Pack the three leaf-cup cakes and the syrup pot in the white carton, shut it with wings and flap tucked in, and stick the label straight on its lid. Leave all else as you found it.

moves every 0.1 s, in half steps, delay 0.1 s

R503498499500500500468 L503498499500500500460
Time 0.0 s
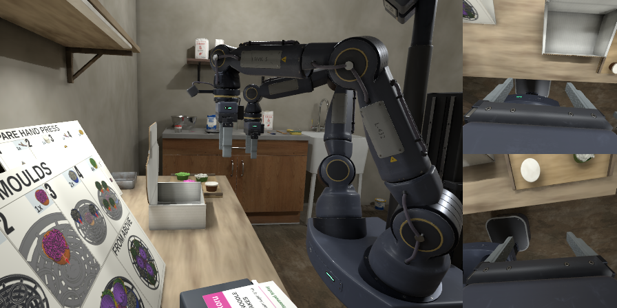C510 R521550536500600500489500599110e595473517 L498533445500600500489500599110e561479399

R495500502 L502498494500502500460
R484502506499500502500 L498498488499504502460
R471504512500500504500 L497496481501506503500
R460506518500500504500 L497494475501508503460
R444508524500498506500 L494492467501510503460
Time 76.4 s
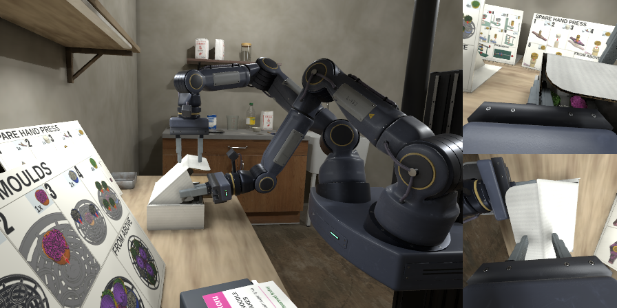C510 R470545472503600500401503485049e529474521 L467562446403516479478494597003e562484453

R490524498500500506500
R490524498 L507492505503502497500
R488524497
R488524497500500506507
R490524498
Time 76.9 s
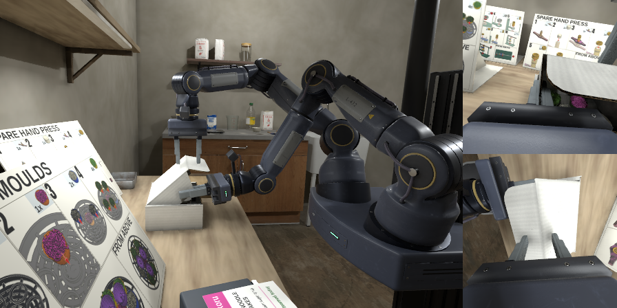C510 R469547472503600500401503484049e528475520 L467563445404515478477494597003e561485454

hold
R497516497498502506514
hold
R502504496501500503486
R502502496501500503500
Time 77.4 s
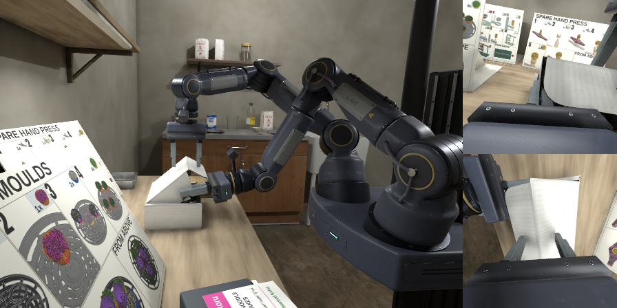C510 R468549472501600499401501485062e528476521 L468562446404517479478493597003e562483453

hold
R499502497
hold
R499502497 L504496502501502503492
R502498496
R506494496
R506490496
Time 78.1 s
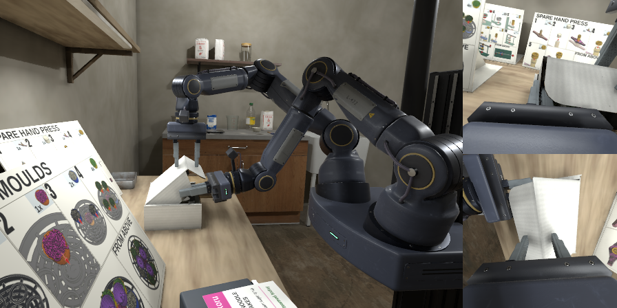C510 R469548472501600500401501485047e528475521 L467561446404517479478493597003e562483453

R506490496
R503488497
R503486497
R503482499
R501484498
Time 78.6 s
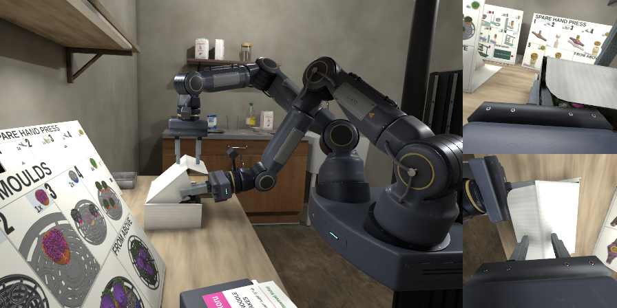C510 R470546472500600500401500485047e530474521 L468561446404517479478493597003e562483453

R499484497
R499484497
R501486498
R501490498
hold
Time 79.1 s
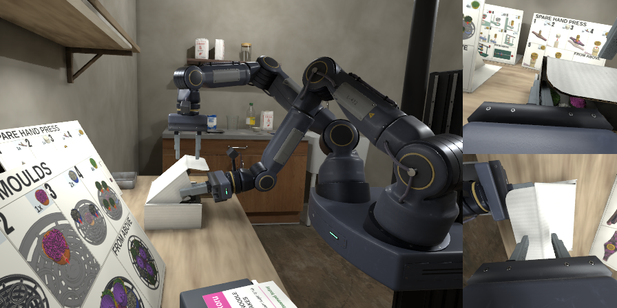C510 R469542472500600500401500485047e530473520 L468561446404517480478493597002e562483453

hold
hold
R502500496500500496540
R500502494501500492540
R499506491504498486540
R499508491502498484540
